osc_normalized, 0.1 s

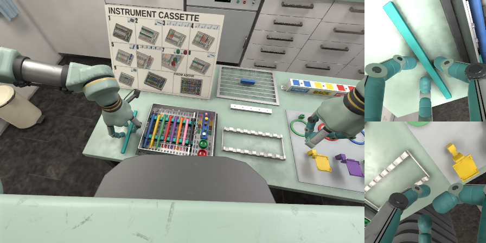R 313 -358 125, 0 0 -100, -97 -24 0, 10, tips 0 0 147, 17 10 108, -17 9 108. L 376 212 16, 0 0 -100, -8 -100 0, 29, tips 0 23 147, 20 -11 146, -19 -11 147. Base. Head 2 59. Camera 93 1 554, 51 2 -86, 3 -100 0

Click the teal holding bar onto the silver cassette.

[0.000, 0.000, 0.000, 0.000, 0.000, 0.000, 0.86, 0.000, 0.000, 0.000, 0.000, 0.000, 0.000, 0.000, 0.000, 0.000, -0.001, 0.000, -0.010, 0.000, 0.000, 0.000, 0.59, 0.000, 0.000, 0.000, 0.000, 0.000, 0.000, 0.000, 0.000, 0.000, 0.000, 0.000, 0.000, 0.000, 0.000]
